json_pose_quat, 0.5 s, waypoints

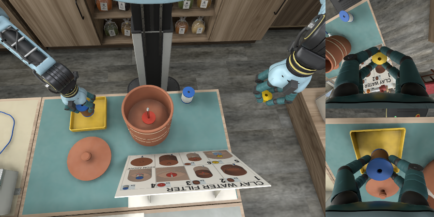R 347 -297 95, -1 0 -100, 0 100 0, 36, tips 19 -26 130, 19 26 131, -19 25 131, -19 -25 131. L 459 300 350, 0 0 -100, 38 93 0, 4, tips 20 8 129, 19 -12 130, -19 -13 130, -19 11 130. Base. Camera 686 -19 818, -40 5 -92, 7 100 3
{"right": {"position": [0.347, -0.297, 0.095], "rotation": [0.003, 0.000, -1.000, 0.000], "gripper": 0.036, "thumb": [0.019, -0.026, 0.130], "index": [0.019, 0.026, 0.131], "middle": [-0.019, 0.025, 0.131], "ring": [-0.019, -0.025, 0.131]}, "left": {"position": [0.459, 0.300, 0.350], "rotation": [0.000, 0.193, 0.981, -0.001], "gripper": 0.004, "thumb": [0.020, 0.008, 0.129], "index": [0.019, -0.012, 0.130], "middle": [-0.019, -0.013, 0.130], "ring": [-0.019, 0.011, 0.130]}, "base": [0.000, 0.000, 0.000]}

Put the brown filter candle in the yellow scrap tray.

{"right": {"position": [0.346, -0.297, 0.078], "rotation": [0.001, 0.000, -1.000, 0.000], "gripper": 0.021, "thumb": [0.019, -0.011, 0.126], "index": [0.022, 0.002, 0.123], "middle": [-0.016, 0.002, 0.123], "ring": [-0.016, -0.002, 0.123]}, "left": {"rotation": [0.000, 0.193, 0.981, -0.002], "gripper": 0.000, "thumb": [0.019, 0.001, 0.126], "index": [0.019, 0.001, 0.124], "middle": [-0.019, 0.001, 0.124], "ring": [-0.019, -0.003, 0.124]}}
